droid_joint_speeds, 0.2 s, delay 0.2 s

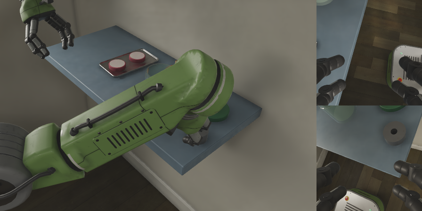R joints 32 -21 57 80 87 -136 108, 480 -280 1000, 38 43 -82, 32 -89 -32, 70, tips 18 -46 147, 18 40 147, -18 40 147, -18 -40 147. L joints 18 -18 69 59 152 155 120, 470 180 1000, 3 -57 -82, -99 -13 6, 70, tips 18 46 147, 18 -40 147, -18 -40 147, -18 40 147. Torso joints 785. Base. Camera 87 -580 1446, 58 52 -63, 69 -72 4

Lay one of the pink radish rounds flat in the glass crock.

[0.00, 0.00, 0.00, 0.00, 0.00, 0.00, 0.00, 0.58, 0.000, -0.018, 0.000, 0.000, 0.055, 0.004, 0.000, 0.055, 0.004, 0.000, -0.055, 0.004, 0.00, 0.00, 0.00, 0.00, 0.00, 0.00, 0.00, 0.51, 0.000, 0.009, 0.004, 0.000, -0.040, 0.008, 0.000, -0.040, 0.008, 0.000, 0.040, 0.008, 0.000, 0.169, -0.012, -0.03]
